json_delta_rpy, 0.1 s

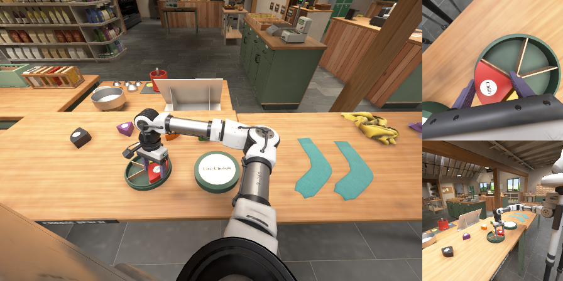R 502 369 42, -23 1 -97, 8 100 -1, 72. Base. Head 21 45. Camera 246 29 576, 66 25 -71, 36 -93 0

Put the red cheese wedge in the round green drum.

{"arm": {"position": {"x": 0.0, "y": 0.0, "z": -0.9}, "grip": 0.78}}
